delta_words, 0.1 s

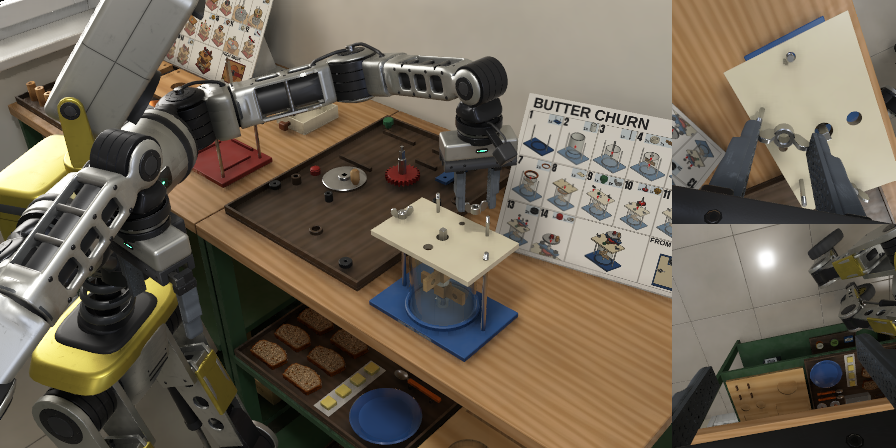R -259 638 747, 0 100 0, -71 0 70, 110. L 171 728 1064, 0 100 0, -100 0 -9, 39. Base. Camera 970, -4 58 81, 100 7 0

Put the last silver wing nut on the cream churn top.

R right 0 L right 8 down 4 near 37 ccw 4 close 7 B500500500
